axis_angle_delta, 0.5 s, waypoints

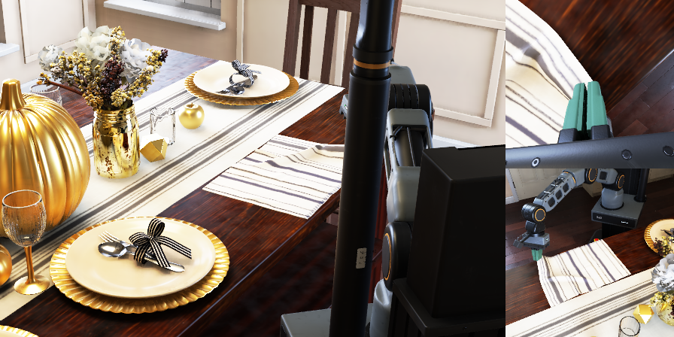R 721 -138 826, 33 4 -94, 11 -99 0, 2. Camera -1000 560 1620, 87 -23 -44, -24 -97 3

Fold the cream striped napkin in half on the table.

position: -6.8 7.0 6.5; rotation: -0.34 0.00 0.94 27.2; gripper: 0.0
